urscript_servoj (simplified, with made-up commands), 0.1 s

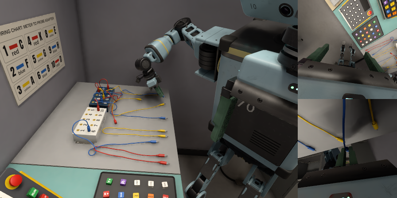R joints 88 124 -108 122 103 -85 38, 47 -493 65, -41 39 -83, -71 -71 2, 11. L joints 126 21 -76 76 -75 114 -119, 486 116 416, 0 -1 -100, 0 -100 1, 110. Torso joints 486. Base. Camera 696 134 587, -56 -63 -53, -77 63 7
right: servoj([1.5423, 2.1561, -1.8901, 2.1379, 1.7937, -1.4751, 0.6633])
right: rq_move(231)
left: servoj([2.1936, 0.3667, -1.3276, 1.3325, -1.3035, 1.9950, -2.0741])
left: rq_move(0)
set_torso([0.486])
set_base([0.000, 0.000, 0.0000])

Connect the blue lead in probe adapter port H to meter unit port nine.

right: servoj([1.5782, 2.1783, -1.7416, 2.2657, 1.7620, -1.4803, 0.8230])
right: rq_move(255)
left: servoj([2.1914, 0.3663, -1.3283, 1.3319, -1.3043, 1.9936, -2.0749])
set_base([0.000, 0.000, -0.0002])
